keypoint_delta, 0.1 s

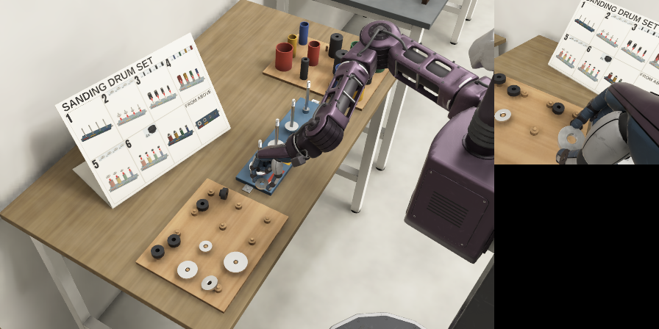R 30 954 799, -24 93 -29, -81 -3 59, 15, tips 13 20 104, 13 58 105, 5 37 54, -8 34 49, -18 34 45. Base. Camera 1107, 0 74 67, 100 0 0

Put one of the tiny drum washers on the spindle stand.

R522496553482500513509501498t501511498i501490498m500501499r500501498l500500499 B500500500
